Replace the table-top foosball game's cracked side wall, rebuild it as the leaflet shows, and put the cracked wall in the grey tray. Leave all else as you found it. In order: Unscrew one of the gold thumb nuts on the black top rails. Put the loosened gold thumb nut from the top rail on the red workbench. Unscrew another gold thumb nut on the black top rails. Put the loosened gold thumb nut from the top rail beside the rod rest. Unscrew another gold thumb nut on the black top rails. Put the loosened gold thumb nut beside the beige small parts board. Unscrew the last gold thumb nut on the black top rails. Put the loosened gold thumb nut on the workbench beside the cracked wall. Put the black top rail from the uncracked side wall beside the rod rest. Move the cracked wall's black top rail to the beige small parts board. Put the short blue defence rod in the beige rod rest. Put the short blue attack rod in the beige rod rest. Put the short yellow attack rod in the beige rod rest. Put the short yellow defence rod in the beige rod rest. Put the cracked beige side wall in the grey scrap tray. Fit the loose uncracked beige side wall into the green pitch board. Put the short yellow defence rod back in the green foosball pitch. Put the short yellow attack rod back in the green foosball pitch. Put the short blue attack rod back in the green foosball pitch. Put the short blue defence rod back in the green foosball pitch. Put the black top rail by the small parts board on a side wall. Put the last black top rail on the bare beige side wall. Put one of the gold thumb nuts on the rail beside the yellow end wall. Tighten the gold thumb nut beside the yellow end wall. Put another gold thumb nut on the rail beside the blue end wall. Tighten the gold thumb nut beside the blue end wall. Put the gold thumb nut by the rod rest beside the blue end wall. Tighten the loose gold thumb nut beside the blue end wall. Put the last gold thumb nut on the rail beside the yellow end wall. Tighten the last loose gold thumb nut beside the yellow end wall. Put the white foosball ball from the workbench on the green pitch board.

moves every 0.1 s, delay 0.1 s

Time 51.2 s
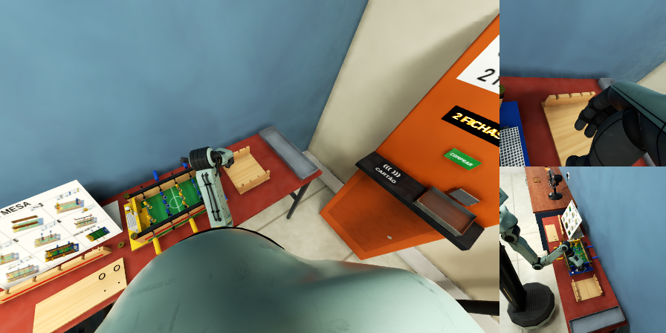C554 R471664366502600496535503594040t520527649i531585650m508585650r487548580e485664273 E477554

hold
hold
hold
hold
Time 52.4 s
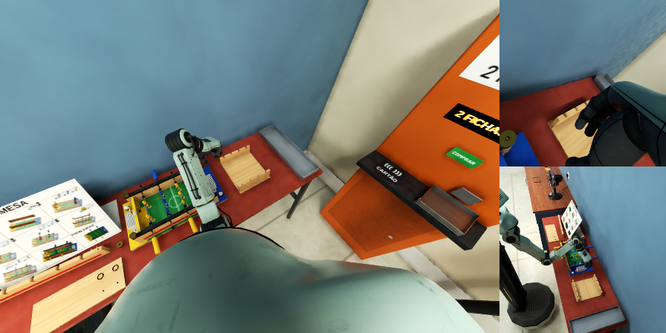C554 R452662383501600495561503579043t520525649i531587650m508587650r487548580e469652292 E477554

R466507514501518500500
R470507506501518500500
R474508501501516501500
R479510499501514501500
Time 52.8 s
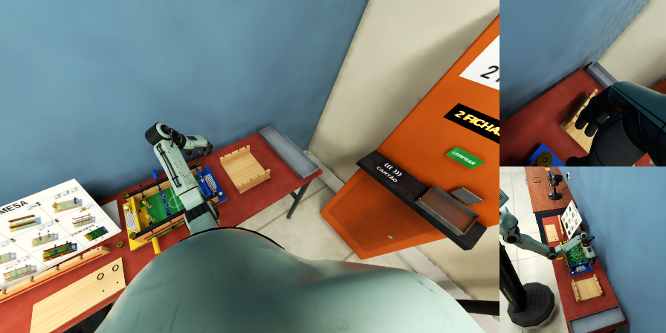C554 R438665386500600496580503560043t520525649i531587650m508587650r487548580e458643298 E477554

R487516499500509500500
R494520500
R498514500
hold
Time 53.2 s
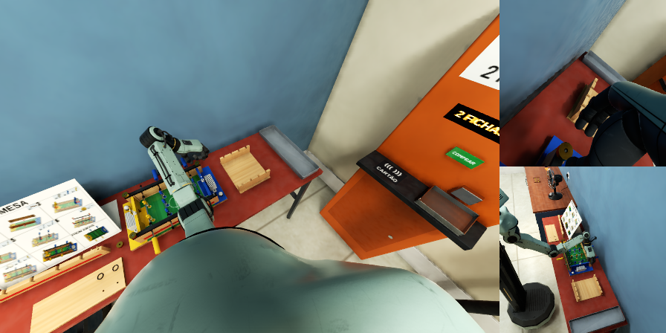C554 R434672385500600496585503553043t520525649i531587650m508587650r487548580e455642298 E477554

hold
R496504500
R492508501
R493511501
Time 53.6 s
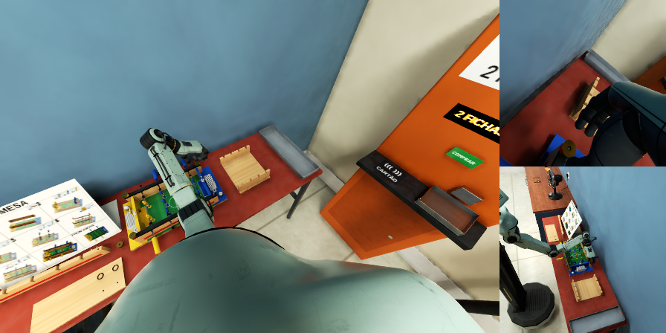C554 R432674385499600496584503553043t520525649i531587650m508587650r487548580e455642299 E477554

R496512500
R499510500
R500507500t500502500i500497500m500498500
R500504500t500505500i500494500m500495500
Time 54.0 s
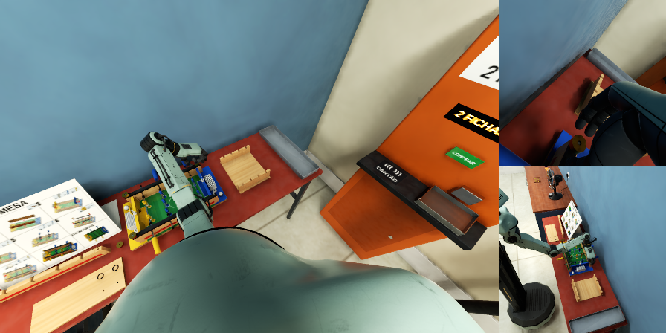C554 R431678385499600496584503553043t520525649i531587650m508587650r487548580e455642298 E477554

Rt500509500i500491500m500492500
R500499500500499500500t500511500i500489500m500490500
R500499500t500511500i500494500m500490500
Rt500503500i500494500m500495500
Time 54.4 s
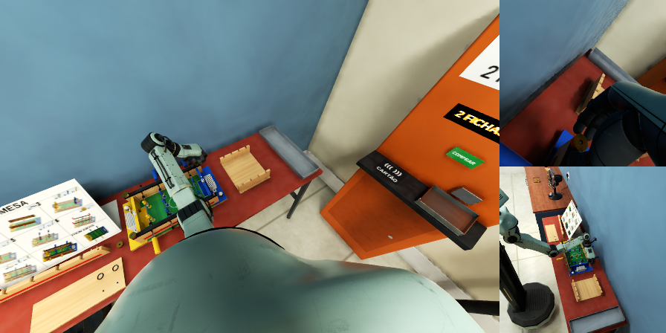C554 R431678385499600496584503554021t520536649i531576651m508577650r487548580e455642298 E477554

R499500500500496500500i500499499m500501500
R499500499500482500500t500504498i500495498m500497498r500500499
R500500499500467501500t501510497i499493498m500494498r500500496
R501500499500461501500t501514496i499491498m500491497
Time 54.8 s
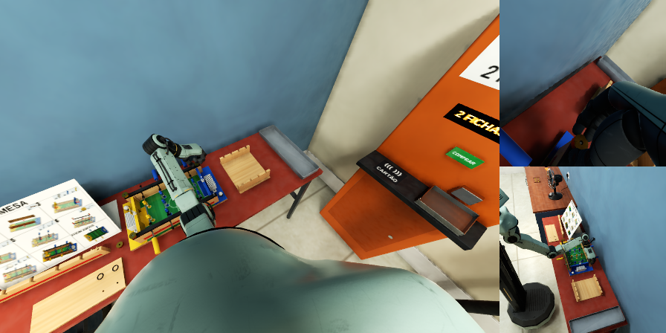C554 R431678386500600495567503574018t520538648i531574650m508576650r487548579e460648293 E477554

R500499499501461500500r500500496
R500500500501462500500r500500497
R500500500500462501500r500500497
R500500500500463501500r500500497
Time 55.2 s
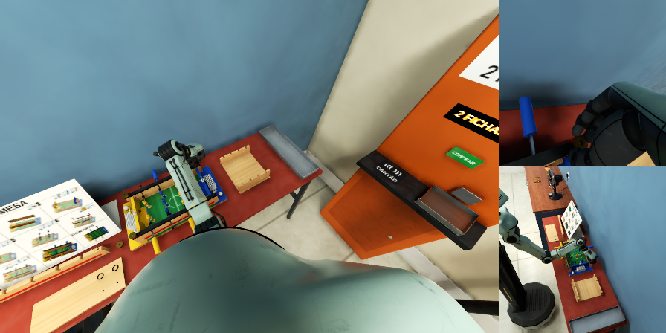C554 R431678388503600496513503599017t520538648i531573650m508575650r487548574e470655287 E477554

R500500500500463501500r500501497
R500500500500464501500
R500500500501465501500r500501497
R500500500500465500500
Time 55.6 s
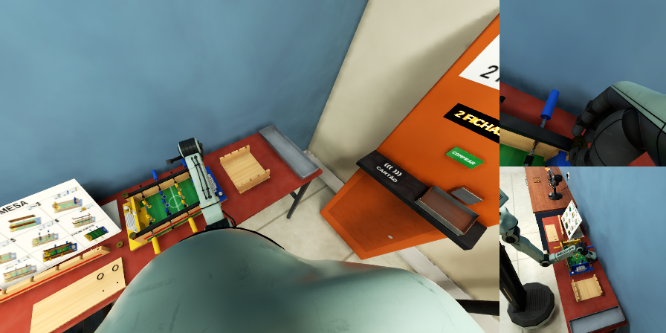C554 R430678389504600499459502591017t520538648i531572650m508575650r487549571e476656288 E477554

R500500501500464500500r500501497
R499500501500464501500
R500500501499463501500
R499500501499462500500t500514496m500495498r500501499
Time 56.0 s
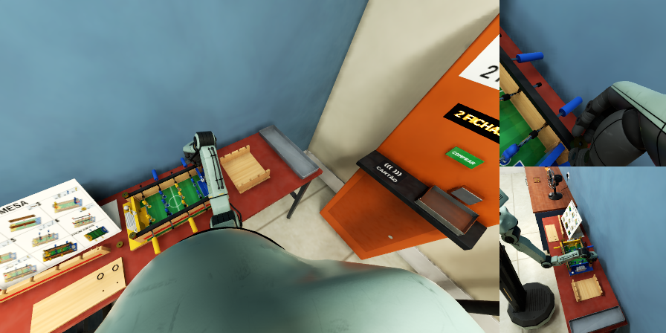C554 R428678389504600501417503556017t521537648i531572650m508574650r487550568e480652297 E477554

R499500501500462500500
R499499500500461501500
R499500501499463500500
R498500501499465500500
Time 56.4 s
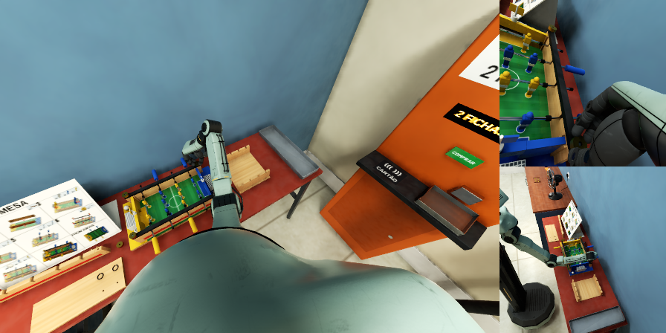C554 R427678389502600504400502507017t521537648i531572650m508574650r487551567e480644307 E477554

R498499501499468500500t499511497i499496499m500497499
R498499501499480500500t499504499i500499500m500499500
Rt499500500i500501500m500501500
R498500500500500499500t499499500
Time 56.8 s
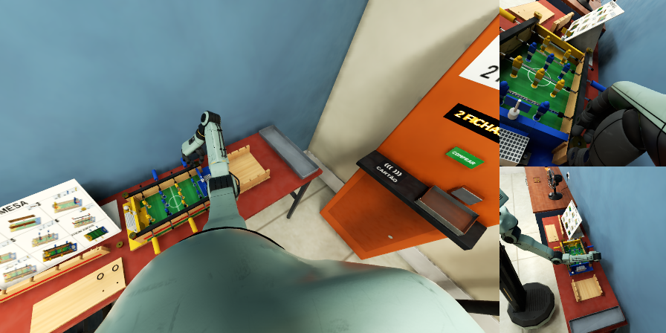C554 R426678388501600504405502470018t522536649i532573650m508574650r487551567e477632319 E477554

Rm500502500
Rt499500500i500501500m500502500
Rt499498500i500503500m500504500
Rt498494500i500510500m500507500r500499504
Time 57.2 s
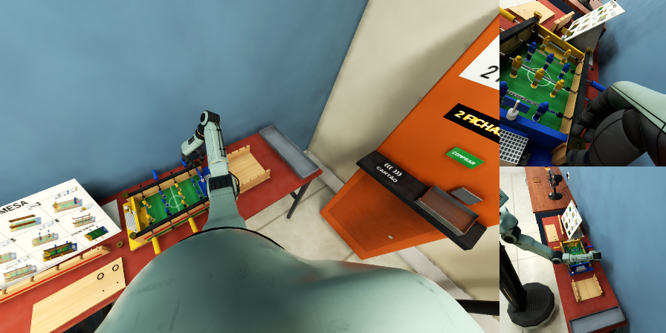C554 R426678388501600504404502471023t522533649i531574650m508576650r487551567e477632319 E477554

Rt498490499i499511500m500509500r500497507
Rt498493499r500498509
Rt499498500r500499507
Rr500500505
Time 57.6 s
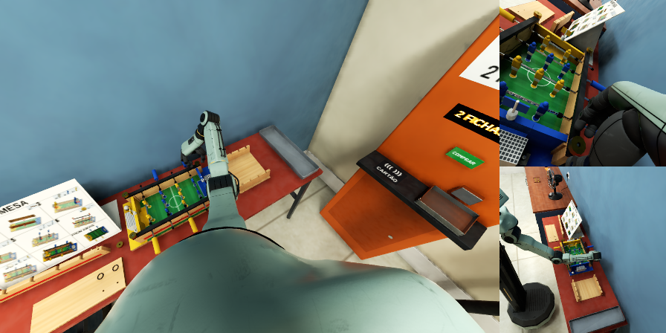C554 R425678388502600504404503471041t519525648i531585650m508585650r487549576e477632319 E477554

R498500499r500500503
R491500496
R489500496r500500501
R493500500
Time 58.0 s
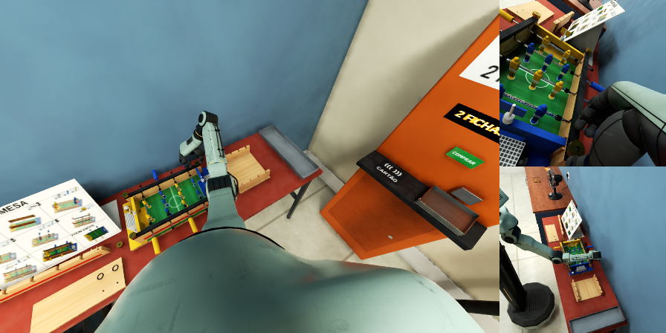C554 R423678387502600504404503471042t519525649i531585650m508585650r487549579e476632318 E477554

R495500503
R495500504t500505499
R494500503t499507499
R494500503
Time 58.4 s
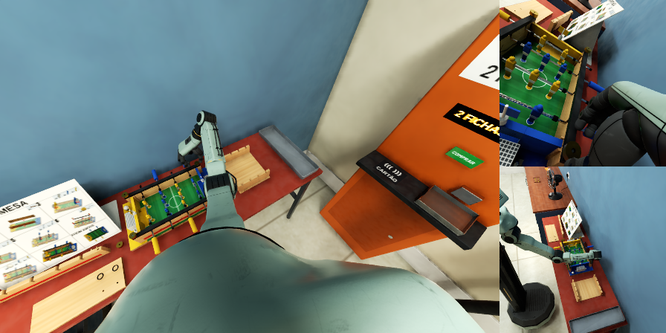C554 R421678389502600504404503471045t520522649i531585650m508585650r487549579e474630319 E477554

R493500502t499509499
R492500500t499510499
R492500499t500511499
R493500498t502511499
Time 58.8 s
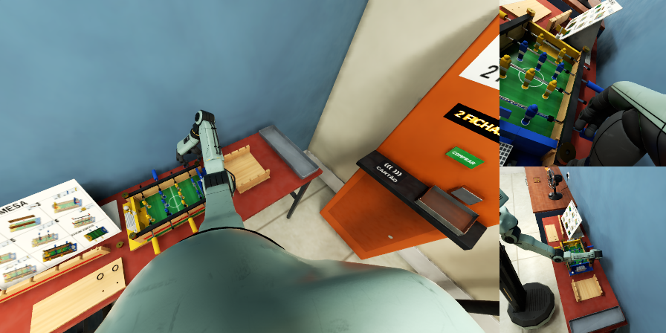C554 R419678389502600504404503471042t516524649i530585650m508585650r487549579e473629320 E477554

R494500497t505510499
R494500496t506509499
R495500495t507507499
R496500495t508505499
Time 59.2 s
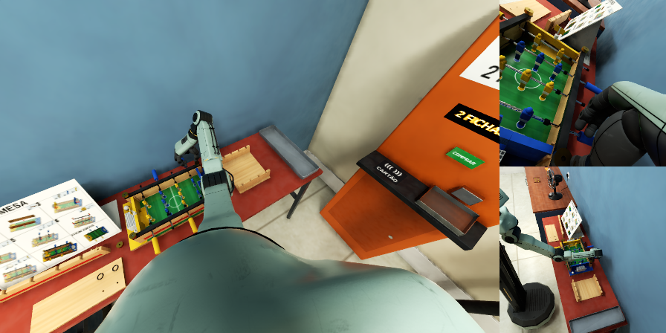C554 R417678389502600504404503471035t516532648i531585650m508585650r487549579e472629320 E477554

R496500494t508502500
R497500493t508499500
R499500493t507497501
R500501493t505494501
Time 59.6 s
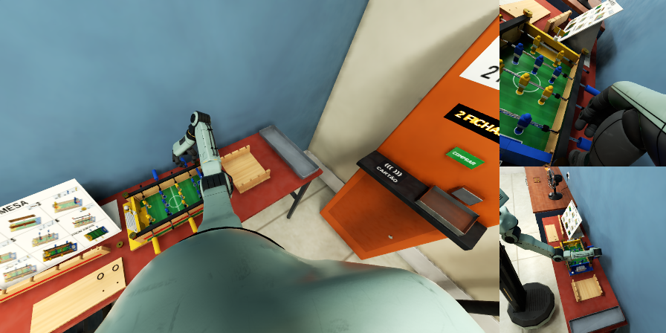C554 R415678387502600504404503471031t521535647i531585650m508585650r487549579e472630318 E477554

R501501494t504493502
R502501494t502492502
R502501494t502491502
R504501495t501490501
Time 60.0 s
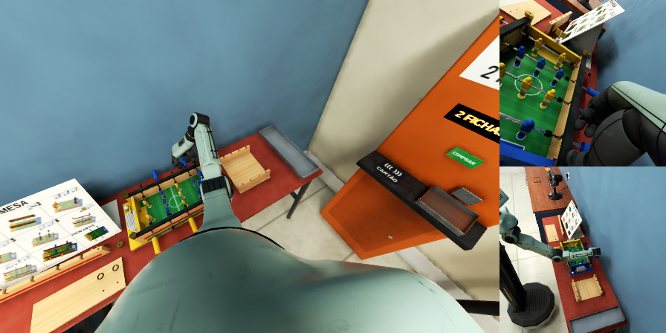C554 R415678384502600504404503471034t522532648i530585650m508585650r487549579e472633316 E477554

R505500496t501490501
R506500496t500490501
R507501497t499489501
R507501498t498489501
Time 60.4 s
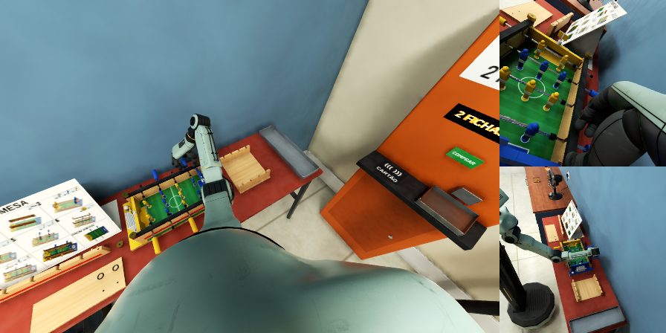C554 R416678382502600504404503471036t523530648i531585650m508585650r487549579e473635315 E477554

R508501498t498488501
R509501500t497488501
R508500501t496489501
R507500502t494491501
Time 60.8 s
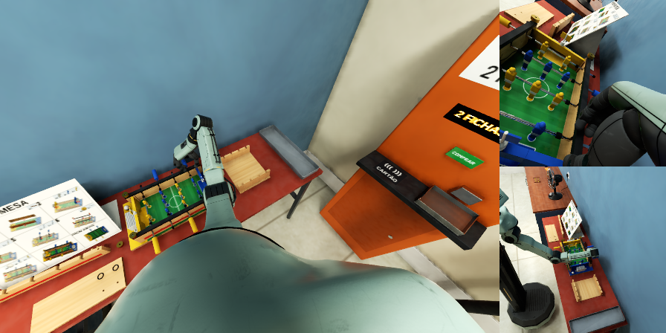C554 R419678381502600504404503471041t524525649i531585650m508585650r487549579e474636314 E477554

R506500503t494494500
R506501504t494497500
R506500505t494500500
R505500505t494502500
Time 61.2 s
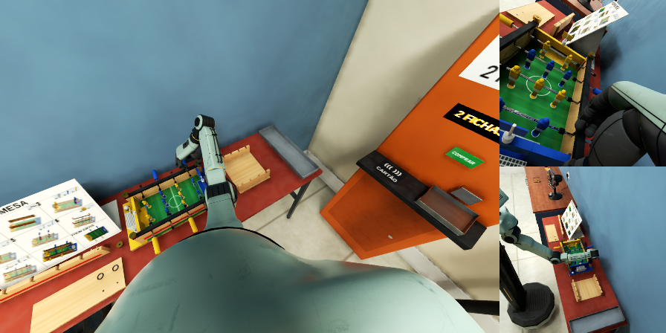C554 R421678382502600503404503471047t520520649i530585650m508585650r487549579e475636314 E477554

R504500506t495503499
R503500506t495504499
R502499507t496504499
R500499507t496505499
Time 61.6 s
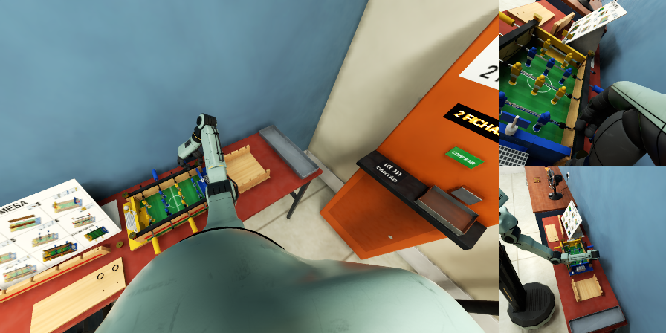C554 R423678384502600503404503471044t519522649i530585650m508585650r487549579e476635316 E477554

R499499506t496506499
R499499506
R498499505t497507499
Rt498508499
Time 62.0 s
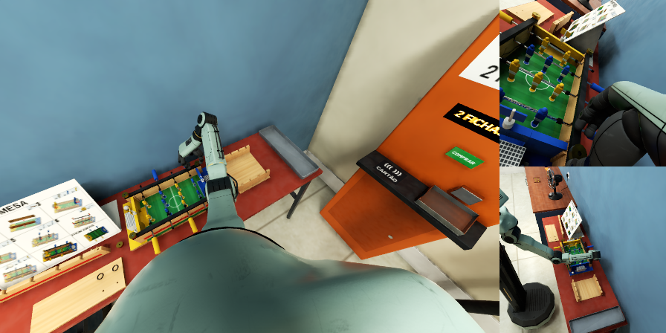C554 R423678386502600503404503471044t518523649i530585650m508585650r487549579e475633318 E477554

hold
Rt499509499
Rt499509499
R497499501t499510499
R495499503t500510498
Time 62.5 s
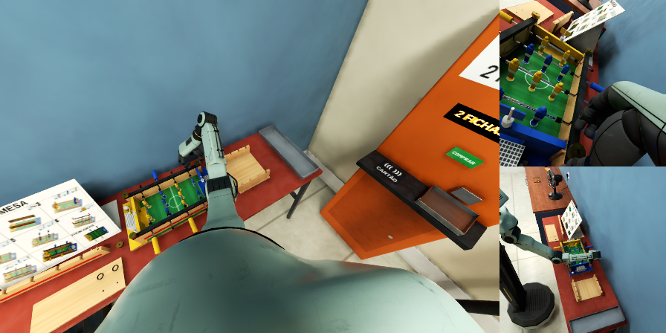C554 R423678387502600503404503471043t518524649i530585650m508585650r487549579e475633318 E477554

R493499504t500511498
R492499504
R491498503t501512498
R492498502t501513498
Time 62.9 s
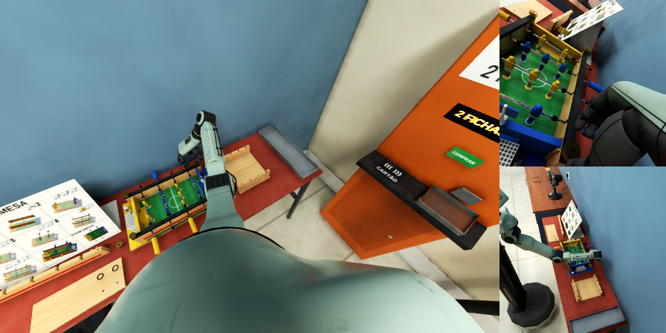C554 R421678389502600504404503471042t516524649i530585650m508585650r487549579e474630319 E477554

R492499501t503513498
R493500500t504512498
R493500499t506510499
R493500497t507507499
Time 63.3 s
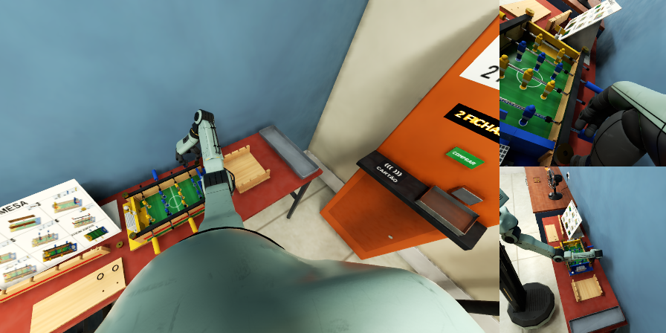C554 R418678390502600504404503471034t516532647i531585650m508585650r487549579e473628321 E477554

R494500497t507504500
R495500497t507501500
R496500496t505498501
R497500495t505496501
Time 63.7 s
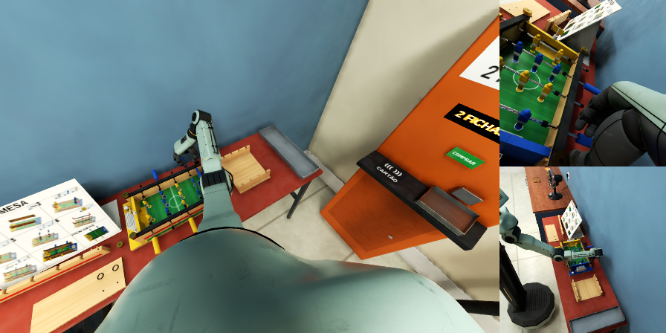C554 R416678389502600504404503471031t520535647i530585650m508585650r487549579e472628320 E477554

R497500495t504495501
R497500495t504494501
R498500494t504494501
R500501493t503494501
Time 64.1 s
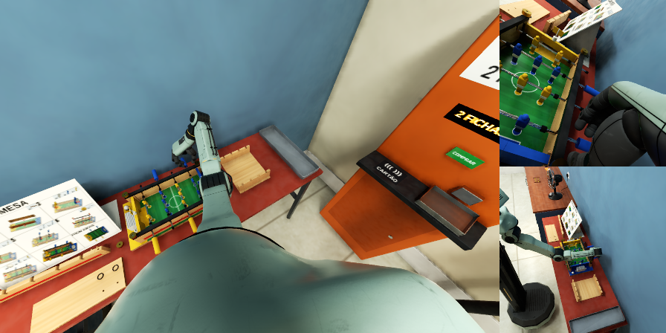C554 R414678387502600504404503471035t520531648i530585650m508585650r487549579e471630319 E477554

R501501493t504494501
R503500494t503493501
R504500494t503493501
R504500494t503492501
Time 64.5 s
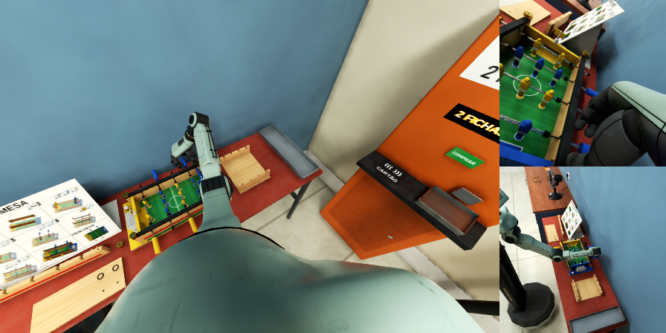C554 R415677385502600504404503471036t521530648i530585650m508585650r487549579e472632317 E477554

R505501495t502491501
R506501496
R507500497t501491501
R507500498t500490501
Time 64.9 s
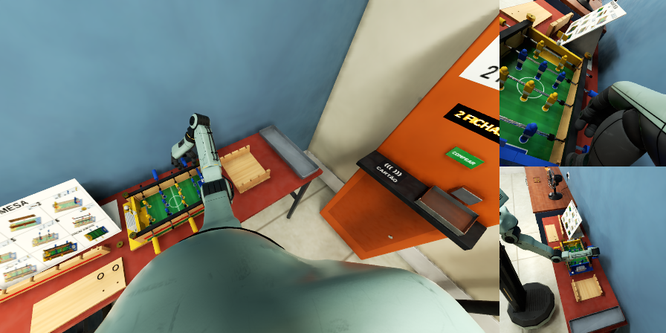C554 R416677383502600504404503471037t522530648i531585650m508585650r487549579e473635315 E477554

R508501499
R509501500t499489501
R509501501t498488501
R508500502t496488501
